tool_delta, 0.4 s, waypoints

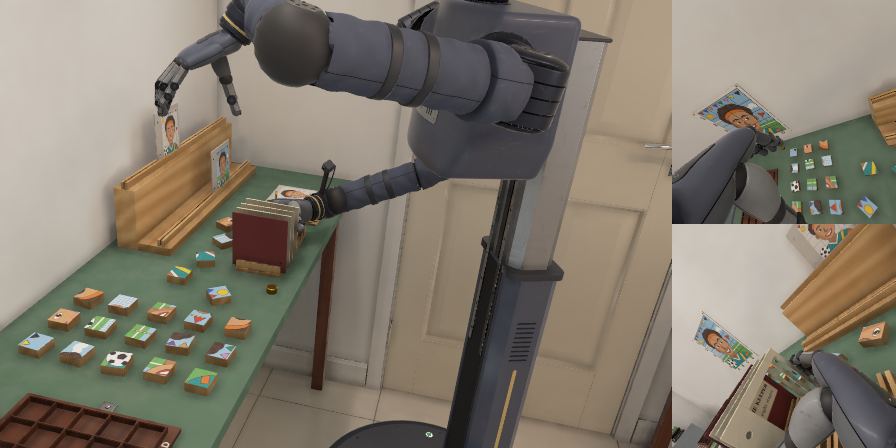R -98 604 1265, -23 7 -97, -97 0 23, 96, tips 16 -22 117, 21 113 120, 4 109 124, -13 112 119, -28 103 103. L -205 288 1035, 0 100 0, 99 0 15, 96, tips 15 12 123, 21 -106 124, 4 -106 125, -13 -107 122, -28 -104 102. Base. Camera 1470, 3 42 91, 100 -8 0

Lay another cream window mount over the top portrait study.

R503501497499502501500t499503501i500495502m500495501r500498501l500502499 L500500500 B500500500
